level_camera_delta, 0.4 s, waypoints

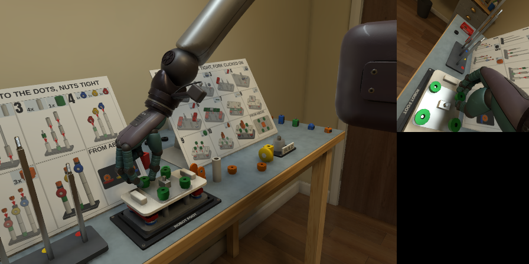R -124 252 484, 1 100 0, -83 1 -56, 15, tips 14 30 124, 24 60 125, 6 61 125, -10 41 57, -22 41 52. Base. Camera 329, -2 31 95, 100 6 0

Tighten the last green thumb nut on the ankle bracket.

R498500500500621500485t504517495i499494498m500495498r499502499l500501500 B500500500
